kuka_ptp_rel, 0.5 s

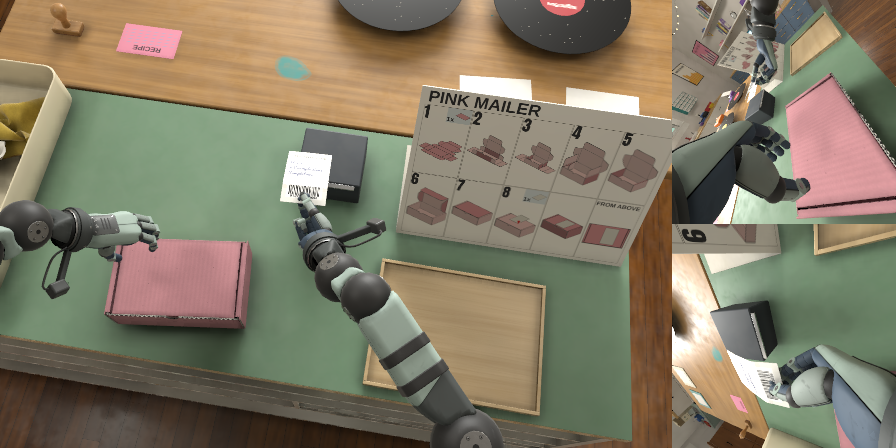R joints 94 53 95 96 47 13 104, 663 -212 152, 92 39 0, 0 0 -100, 0, tips 13 36 104, 20 44 105, 6 45 105, -8 36 46. L joints 136 5 9 81 -28 -34 -45, 576 68 130, 1 0 -100, -41 91 0, 44, tips 13 -11 104, 18 -67 105, 3 -68 105, -10 -68 102. Torso joints 616. Base. Camera 224 -263 1100, 38 0 -92, 1 -100 1

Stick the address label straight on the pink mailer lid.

R: PTP_REL {A1 0.78, A2 1.17, A3 0.23, A4 6.37, A5 2.18, A6 2.39, A7 4.49}
R: SET_thumb({thumb_x -0.9, thumb_y -0.5, thumb_z 1.1})
L: PTP_REL {A1 0.09, A2 0.02, A3 -0.03, A4 0.13, A5 -0.01, A6 0.06, A7 -0.03}
